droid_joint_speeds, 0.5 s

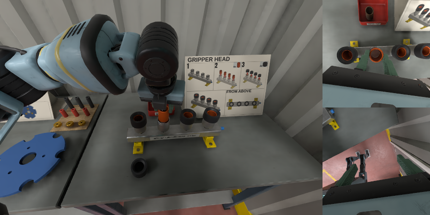R joints 36 116 25 115 -51 105 -145, 331 -397 310, 0 0 -100, 0 -100 0, 110. L joints 131 21 -82 109 83 -96 84, 491 37 186, 37 -2 -93, -5 -100 0, 37. Torso joints 380. Base. Head 7 41. Camera 207 10 440, 74 9 -66, 12 -99 0

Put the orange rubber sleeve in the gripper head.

[0.00, 0.00, 0.00, 0.00, 0.00, 0.00, 0.00, 0.00, -0.04, 0.01, -0.03, 0.03, -0.05, 0.02, 0.02, 0.76, 0.000, 0.000, 0.000, 0.000, 0.00, 0.00]
